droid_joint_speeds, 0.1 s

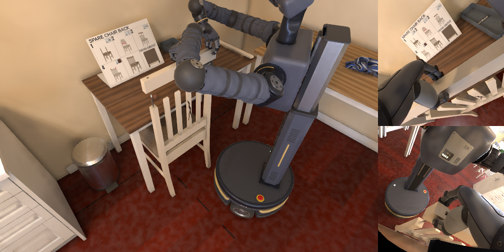R joints 85 29 -61 98 129 -109 -70, 389 -89 1034, 0 0 -100, -90 43 0, 25, tips 16 27 124, 24 67 125, 7 67 125, -10 43 56, -22 42 51. L joints 127 43 -107 121 87 -61 56, 475 88 1037, 0 0 -100, -90 43 0, 24, tips 15 -28 124, 24 -66 126, 6 -67 125, -10 -42 56, -22 -42 51. Torso joints 604. Base. Camera 52 943 1641, 28 -61 -74, -92 -40 -2

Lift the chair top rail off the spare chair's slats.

[0.07, 0.07, -0.13, 0.02, 0.04, 0.08, -0.08, 0.73, 0.001, -0.035, 0.005, 0.001, 0.026, 0.005, -0.002, 0.026, 0.005, 0.000, 0.000, 0.000, 0.000, 0.000, 0.000, -0.02, 0.00, -0.01, 0.01, -0.03, 0.01, 0.02, 0.91, 0.000, 0.000, 0.000, 0.000, 0.000, 0.000, 0.000, 0.000, 0.000, 0.000, 0.000, 0.000, 0.000, 0.000, 0.000, 0.010, 0.000, 0.000, 0.00]
